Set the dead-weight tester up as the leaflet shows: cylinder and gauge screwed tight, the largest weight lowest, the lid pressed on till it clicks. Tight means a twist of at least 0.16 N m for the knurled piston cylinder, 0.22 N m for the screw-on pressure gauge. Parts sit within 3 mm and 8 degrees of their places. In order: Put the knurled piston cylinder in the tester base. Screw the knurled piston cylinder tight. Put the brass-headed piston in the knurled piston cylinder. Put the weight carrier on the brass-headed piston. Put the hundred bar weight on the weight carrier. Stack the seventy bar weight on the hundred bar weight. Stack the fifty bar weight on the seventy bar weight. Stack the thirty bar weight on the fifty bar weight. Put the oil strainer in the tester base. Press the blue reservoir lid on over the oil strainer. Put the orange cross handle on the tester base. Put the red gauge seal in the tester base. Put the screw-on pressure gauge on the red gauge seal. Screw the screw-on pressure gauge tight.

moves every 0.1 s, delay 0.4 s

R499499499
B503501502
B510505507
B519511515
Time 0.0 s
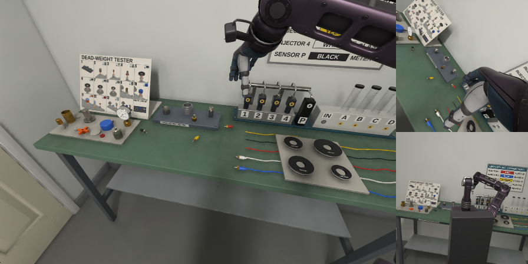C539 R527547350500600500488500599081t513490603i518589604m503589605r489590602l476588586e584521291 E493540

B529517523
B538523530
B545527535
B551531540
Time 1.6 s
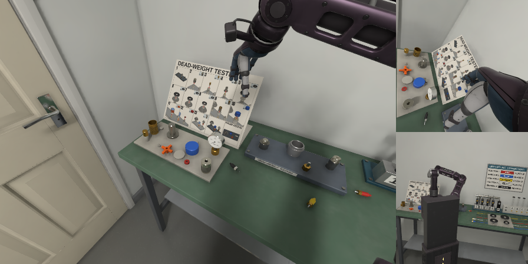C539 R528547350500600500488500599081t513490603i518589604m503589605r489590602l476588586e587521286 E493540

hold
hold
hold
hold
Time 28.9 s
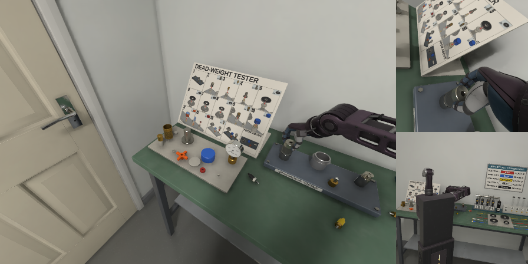C539 R584607358500600499498501600028t510519604i520559605m505560604r491534548l482535543e609551273 E493540

R499499500500528499500
hold
Rt507528490i498487496m500486495r500501499
R499499500499501500500
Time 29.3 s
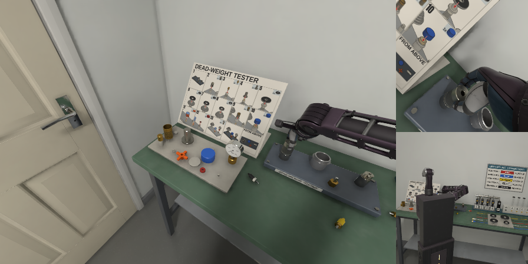C539 R584607358500600500553500585028t511520604i520560605m505560605r491535547l482535543e605549280 E493540

hold
hold
Rt504515497i499493499m500493498
R499499499499499500500t501500500i500500501m500499500
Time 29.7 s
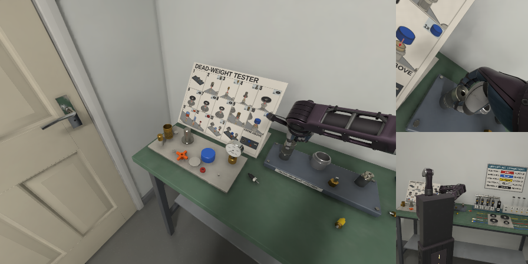C539 R584606358500600500572499569028t510520604i520560605m505560605r492535547l482535543e602547284 E493540

R499499499499497500500t500498500i500502500m500502500
R499499499499493500500t500496500i500504500m500504500
R499500500500478500500t501491500i500508500m500508500r500500501l500500501
R499500500500462500500i500508500m501509500r500498505l501498502
R500500498500452500500t502495500i500503500m501503500r500499504l500498505e518506472
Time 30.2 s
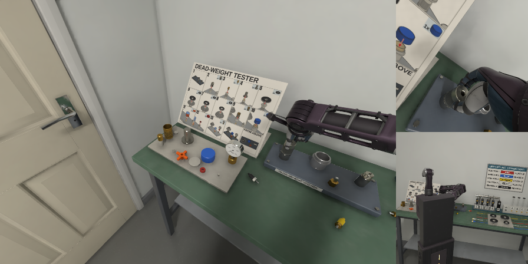C539 R584606358500600500572500570031t511518604i520561606m505561605r492536547l482535543e602547284 E493540

R501500498500449500500t501499500r500498504l500499503
R500500499500449500500r500499504l500500502
R500499500500450500500r500500504l500500501
R500499500500451500500t500501500l500500501
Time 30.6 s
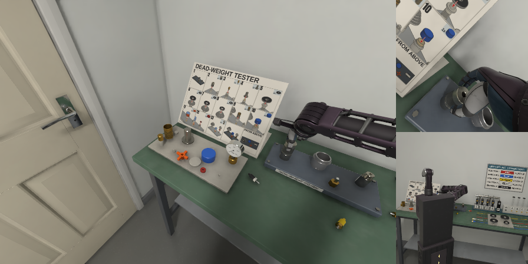C539 R584606358500600499544500590047t511510604i520569605m505570605r492535550l482534545e605549279 E493540

R500499500500452500500l500500501
R500500499500451500500r500500501l501500501
R499499499501450501500l501500501
R499499499501448501500l500500501
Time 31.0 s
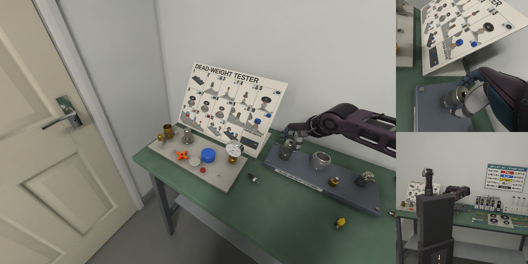C539 R584607358501600499479501598046t512510604i520568605m506569605r492534554l482533548e609551273 E493540

R498499500500449501500l500500501
R497499500500463501500l500500501
hold
hold
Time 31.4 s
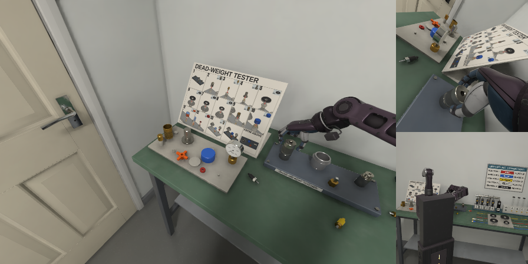C539 R585607358501600500424501564045t512510604i520568605m506569605r492534556l482533549e606553278 E493540

hold
R500499498500500499500
R499499499t500504500i500497500m500496500
Rt500506500i500494500m500493500
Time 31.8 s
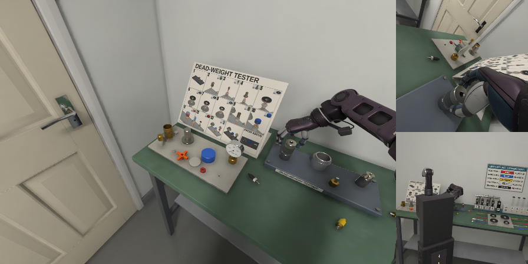C539 R585607358499600500404499528045t512510604i520568605m506569605r492534556l482533550e598556289 E493540

R499499499500501500500t501510499i500495499m500496499r500500499l500500499
Rt500504500i500495500m500495500r500499500l501500500
R499499499500502500500t500499500i500495500m500495500r500499500
R499499499500503499500r500500501l500500501
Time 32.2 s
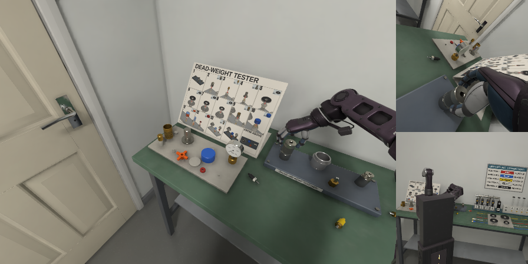C539 R585606358500600500404500528042t512512604i520566605m506567605r492534556l482533550e598556289 E493540

R499499499500505499500i500495500m500495500r500501500
R500499499500516500500t501507499i500497499m500498499e511496485
R500500499500530500500t502518496i499492498m499493497r500500498l500500498
R500499499501540500500t503529492i498488496m499489495r500500497
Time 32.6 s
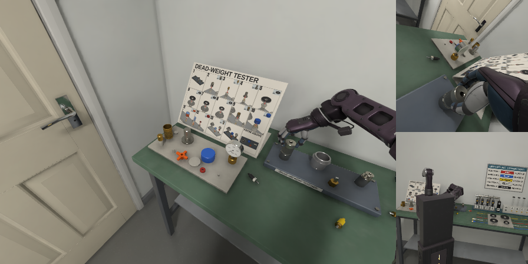C539 R585606358500600500405500530033t512515604i520560605m506560605r492533556l483533550e598556289 E493540

R499499498501543500500t504529491i498486496m499487495l501500498
R499499499501544500500t506529491i498484495m500486495r500500498l501501498e515494473
R499499499501544500500t509528491m500485495r500500498
R499499499501544500500t511528491r500500498l500500498
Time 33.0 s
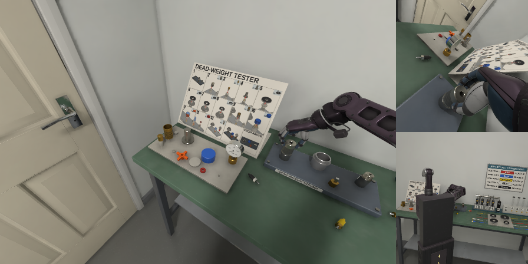C539 R585607358501600499416501554029t511517604i520558605m505558604r492534555l482533549e602555284 E493540

R500499499500544501500t514528491i497486496m498484494r500500498l500500498
R500499499500537501500
R499499499500498500500t519528491m498483493r500500498l500500498
hold
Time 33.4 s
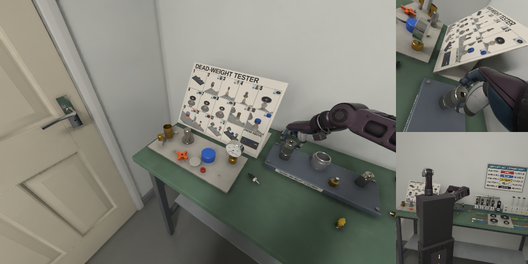C539 R585606358501600500459501591027t504518603i521556605m507559605r492534552l483534547e609552274 E493540

Rt522528490i496485495m500485494r500501498l500501498
hold
hold
R498499499500500500500
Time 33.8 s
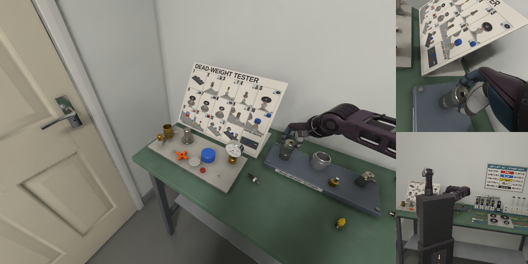C539 R585607358501600500481500598025t503519603i522557605m505558605r492534550l482534545e609552272 E493540

Rt520529489i495483494r499501499
hold
hold
hold
hold
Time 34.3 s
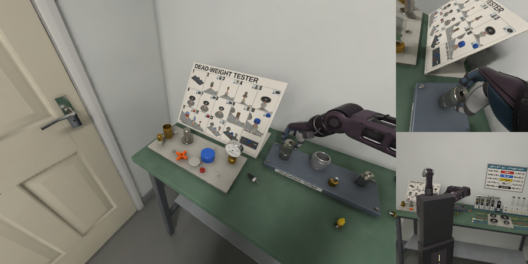C539 R585606358501600500476500597026t506519604i522557605m505557605r492535548l482535543e609552272 E493540

hold
Rt513521494i499487497m499491497
R495499498t504506499i500496499m500497499
R494499498499502500500t500499500i500501500m500501500
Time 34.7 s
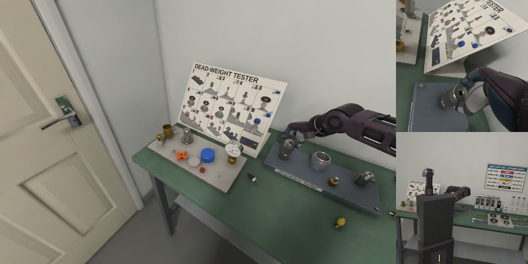C539 R585606358501600501476500597026t508518604i519558605m506556605r491535547l482535543e609552272 E493540

Rt501497500i499503500m500503500
Rt503494500i499505500m500505500
Rt505486500i500515500m500516500r500499504l500498502
Rt505488500i501511500m500517499r500499503l500499504
Rt503494500m500510499r500498503l500499503
Rt502500501m500501500r500499504
